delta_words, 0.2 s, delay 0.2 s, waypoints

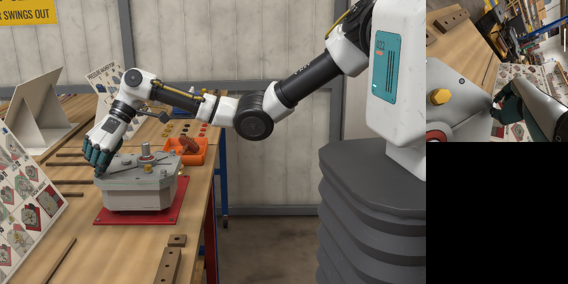R -302 423 1049, -39 92 11, -29 0 -96, 2, tips 15 34 124, 15 60 126, 6 43 74, -10 40 66, -21 39 59. Base. Camera 1442, -1 32 95, 100 4 0

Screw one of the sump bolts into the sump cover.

R left 1 down 1 tipnear 1 cw 14 tipright 1 close 2t501514496i503482494m500500497r500500497l500500497 B500500499
